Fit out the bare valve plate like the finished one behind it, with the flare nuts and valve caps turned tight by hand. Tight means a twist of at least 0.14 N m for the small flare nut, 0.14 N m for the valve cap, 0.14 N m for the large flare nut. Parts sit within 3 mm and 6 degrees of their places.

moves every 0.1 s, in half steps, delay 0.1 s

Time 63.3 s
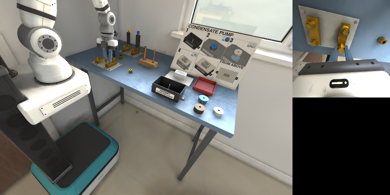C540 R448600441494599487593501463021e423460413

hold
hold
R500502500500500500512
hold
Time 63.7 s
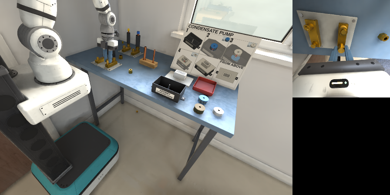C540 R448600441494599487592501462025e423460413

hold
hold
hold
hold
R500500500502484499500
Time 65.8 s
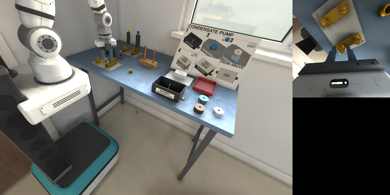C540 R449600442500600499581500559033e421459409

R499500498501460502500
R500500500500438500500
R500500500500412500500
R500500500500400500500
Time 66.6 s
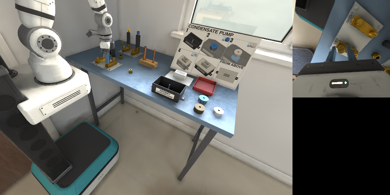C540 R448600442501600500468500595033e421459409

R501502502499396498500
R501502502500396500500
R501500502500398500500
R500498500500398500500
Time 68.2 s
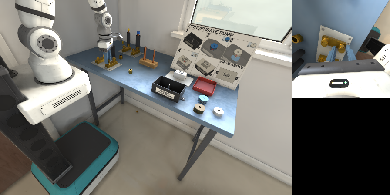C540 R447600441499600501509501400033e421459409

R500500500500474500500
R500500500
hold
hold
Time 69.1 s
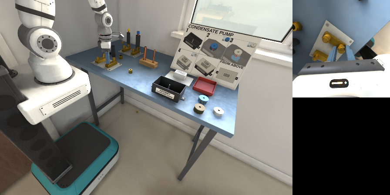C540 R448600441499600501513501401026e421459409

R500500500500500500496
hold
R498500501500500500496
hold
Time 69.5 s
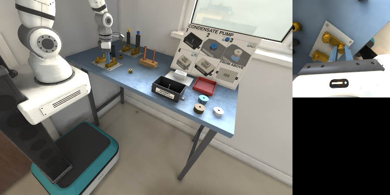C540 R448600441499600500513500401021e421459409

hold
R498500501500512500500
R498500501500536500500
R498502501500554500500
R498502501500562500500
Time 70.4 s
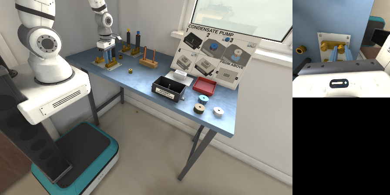C540 R447601441500600501451500413021e421459409

R499502503500562500500
R499502503500562500500
R499502503502562499500
R500502504502562499500
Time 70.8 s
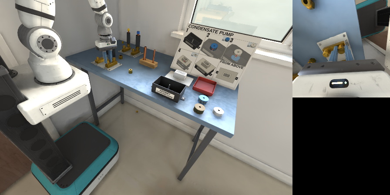C540 R447601441501600501415501447021e421459409

R500502504500562500500
R500502504500562500500
R500502504502562499500
R500502504502562499500
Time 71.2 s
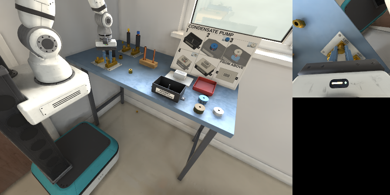C540 R447601441501600500401501487021e421459409

R502502503503562501500
R502502503503562501500
R502502503500562500500
R503502505500562500500
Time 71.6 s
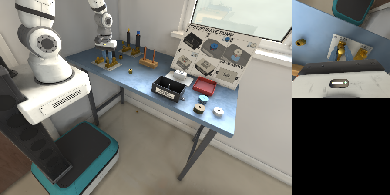C540 R447601442501600500405501530021e421459409

R503502505502564499500
R503502505502564499500
R503502505502562499500
R505500504502562499500
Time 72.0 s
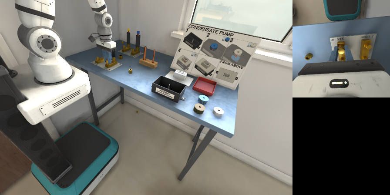C540 R447601442501600500423501564021e421459409

R505502504502562499500
R505502504502562499500
R505502504500562500500
R504502503500562500500
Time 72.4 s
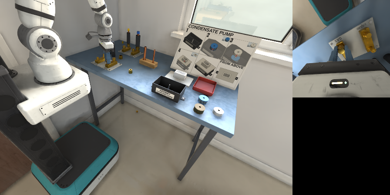C540 R448601442500600499462501593021e421459409

R504502503501562497500
R504500503501562497500
R505502502502562499500
R505502502500564500500
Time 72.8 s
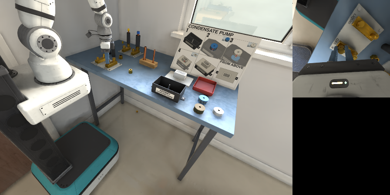C540 R448601442500600499499501600021e421459409

R505502502500562500500
R505502502499562498500
R505502502501562497500
R504502500501562497500
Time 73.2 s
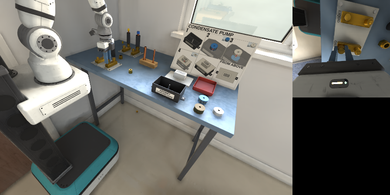C540 R448601442500600499542501591021e421459410

R504500500502562499500
R504502500500562500500
R504502500500562500500
R504502500499562498500
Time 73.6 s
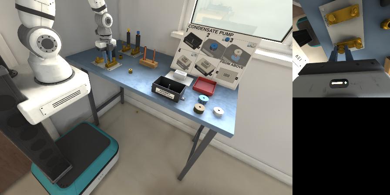C540 R448601442499600499579501561021e421459409

R504502500499562498500
R504502500500562500500
R504502500500564500500
R503502498499562498500
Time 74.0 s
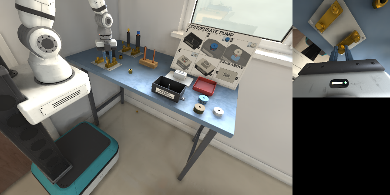C540 R448601442499600499598501521021e421459410

R502502499499562498500
R502502499500562500500
R502502499500562500500
R502502499499562498500
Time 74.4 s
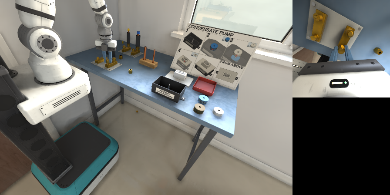C540 R448601441499600500598501478021e421459409

R502502499500550500500
R502502499500526500500
hold
hold
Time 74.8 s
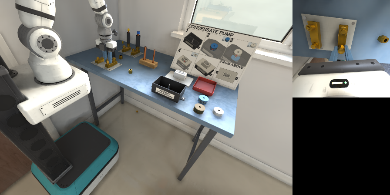C540 R448601441499600500593501462021e421459410

R502502499500500500514
R502502499500500500512
hold
hold
hold
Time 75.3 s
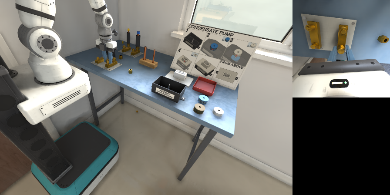C540 R449601441499600500592501462033e422459410

hold
hold
hold
R500498500499460498500
R500498500499418498500
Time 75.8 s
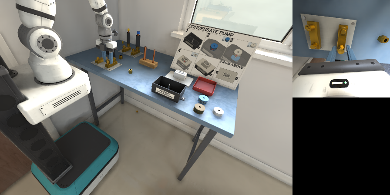C540 R449601441499600500596501471033e422459410

R500498500500396500500
R500498500500394500500
R500500500500396500500
R500500500500396500500
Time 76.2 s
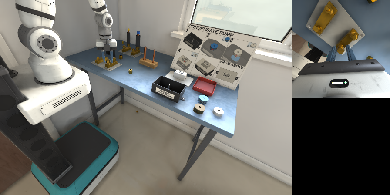C540 R449601442500600499586500551033e421459409

R500500500500396500500
R500500500500394500500
R499500498500394500500
R500500500500394500500
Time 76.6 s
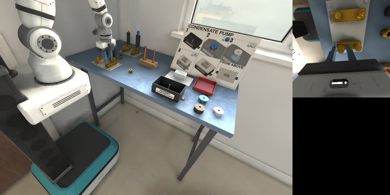C540 R449601442501600500537500593033e421459409

R500500500500396500500
R500500500500396500500
R500500500500396500500
R500500500500394500500
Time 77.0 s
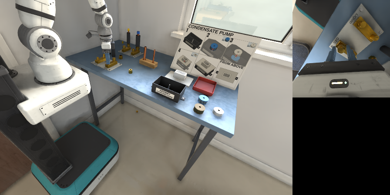C540 R448601442501600500464500593033e421459409

R500498500499394498500
R500498500499394498500
R500500500500396500500
R501502502498396501500
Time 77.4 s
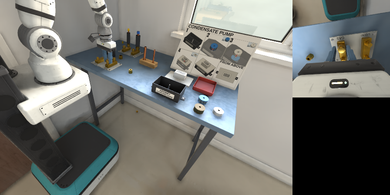C540 R448601442501600501406500535033e421459409

R501502502500396500500
R500500500500394500500
R499498498500394500500
R500498500499394498500
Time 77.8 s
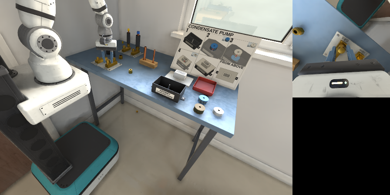C540 R447601442500600501408500462033e422459410

R500500500500396500500
R499500498500396500500
R501500497500396500500
R499498498500396500500
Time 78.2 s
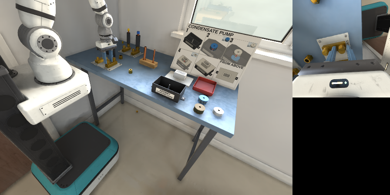C540 R447601441500600501458501409033e421459410

R500498500500406500500
R500500500500420500500
R500500500500442500500
R500500500500462500500
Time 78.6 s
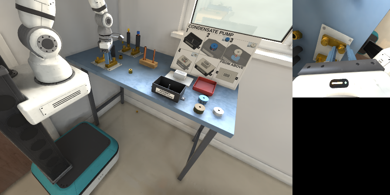C540 R448601441499600500505500400033e421459410

R501500502500482500500
R500500500500494500500
R500500500
hold
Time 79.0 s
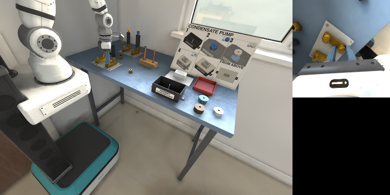C540 R448601441499600500513500401033e421459410

R500500500500500500496
R497500499
hold
R499500498502500499496
hold
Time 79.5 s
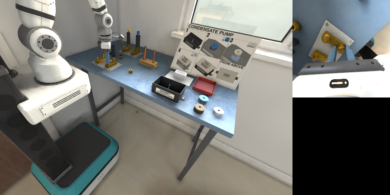C540 R448601441500600501513501401027e421459409

R500500500500500500496
hold
R500500500500500500496
hold
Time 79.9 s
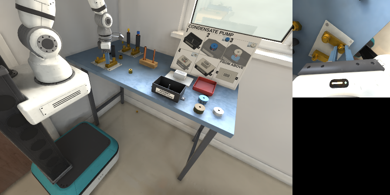C540 R448601441500600501513501401022e421459409

hold
R500500500500514500500
R500500500500536500496
R500502500500554500500
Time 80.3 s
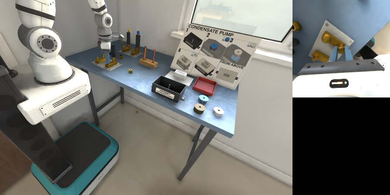C540 R447601441500600501507501400021e421459410

R500502500500560500500
R500502500500562500500
R500502500500562500500
R500502500500562500500
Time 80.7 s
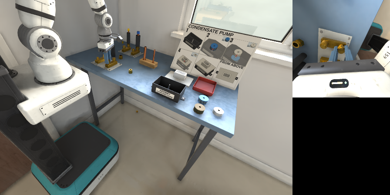C540 R447601441500600501465501406021e421459410

R500502500500560500500
R500502500500560500500
R500502500500562500500
R500500500500562500500
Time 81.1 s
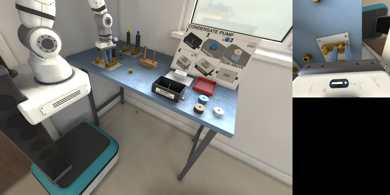C540 R447601441500600501425501434021e421459410

R500502500500562500500
R500502500500562500500
R500502500500560500500
R500500500500560500500
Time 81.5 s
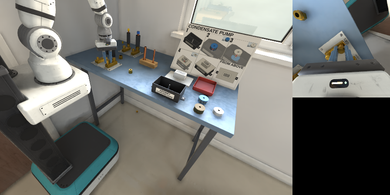C540 R447601442501600501406501467021e421459410

R500500500500560500500
R500502500500562500500
R500502500500562500500
R500502500500562500500
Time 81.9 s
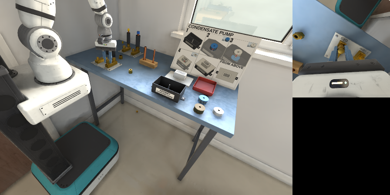C540 R447601442501600500401501515021e421459410

R500502500500560500500
R500500500500560500500
R500502500500560500500
R500502500502562499500
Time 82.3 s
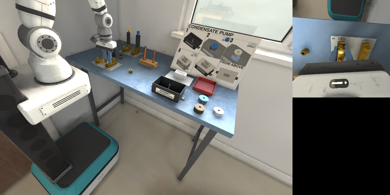C540 R447601442501600500414501551021e421459410

R500500500500562500500
R500500500500560500500
R500502500500560500500
R500502500500560500500
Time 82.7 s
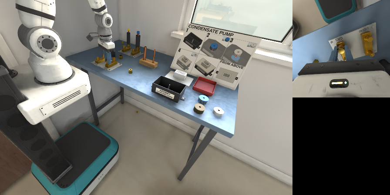C540 R448601442501600500448501585021e421459410

R500502500500562500500
R500502500500562500500
R500500500500560500500
R500500500500560500500
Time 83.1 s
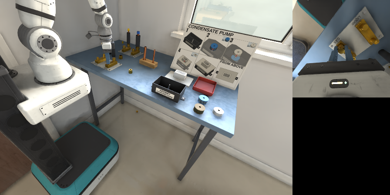C540 R448601442501600499484501599021e421459410

R500502500500562500500
R500502500500562500500
R500502500500560500500
R500502500500560500500
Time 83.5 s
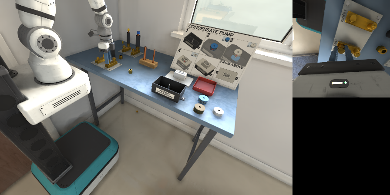C540 R448601442500600499527501596021e422459410

R500500500500560500500
R500500500500562500500
R500502500500562500500
R500502500500560500500
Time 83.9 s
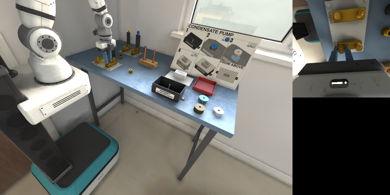C540 R449601442500600499565501576021e422459410

R500502500500560500500
R500502500500560500500
R500500500500562500500
R500502500500562500500
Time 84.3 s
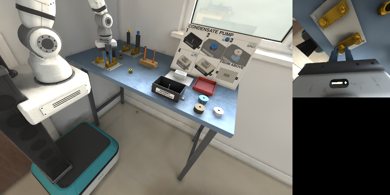C540 R449601441500600499591501542021e422459410

R500502500500560500500
R500500500500560500500
R500500500500562500500
R500502500500562500500
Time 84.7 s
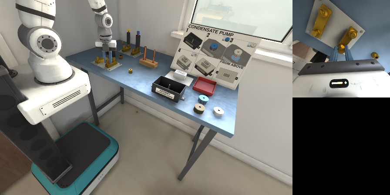C540 R448601441499600499600501493021e422459410

R500502500500560500500
R500502500500548500500
hold
R500502500500506500500
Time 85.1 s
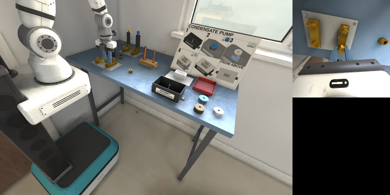C540 R448601441499600500593501462021e422459410

hold
hold
R500500500500500500500
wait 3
R500500500500500500515
R500500500500500500513
hold
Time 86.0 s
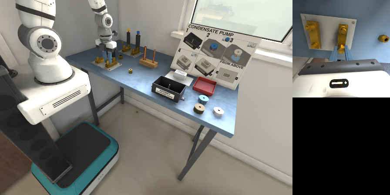C540 R448601441499600500592501461022e422459410

hold
hold
hold
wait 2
R500500500500458500500
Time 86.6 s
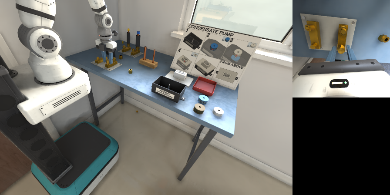C540 R448601441499600500592501461034e422459410

R500500500500416500500
R500500500500396500500
R500500500500394500500
R500500500500394500500
